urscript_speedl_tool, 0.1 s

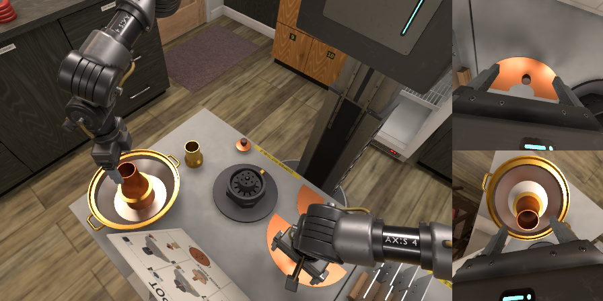R -264 600 390, 0 100 0, -2 0 100, 86. L 180 743 181, 0 100 0, -73 0 68, 110. Base. Camera 809, 1 81 59, 100 -1 0

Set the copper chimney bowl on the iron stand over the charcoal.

speedl(in_tool([0.004, -0.001, 0.098, 0.00, 0.00, 0.00]), a=5) # right
rq_move(49) # right
speedl(in_tool([0.000, 0.000, 0.000, 0.00, 0.00, 0.00]), a=5) # left
rq_move(0) # left
set_base([0.000, 0.000, 0.00])
